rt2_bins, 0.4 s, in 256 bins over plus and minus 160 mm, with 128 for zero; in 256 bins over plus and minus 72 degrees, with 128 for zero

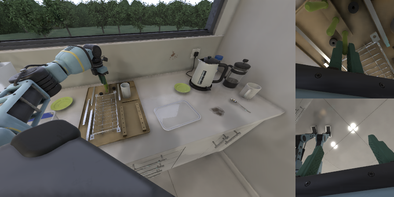R 354 -381 1107, 0 0 -100, 20 -98 0, 90. L 561 581 958, 0 0 -100, -9 -100 0, 11. Base. Head 26 43. Camera 172 37 1352, 65 33 -68, 45 -90 0

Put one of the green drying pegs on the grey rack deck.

0 128 128 128 128 128 128 48 112 117 181 128 128 128 255 128 128 128 128 128
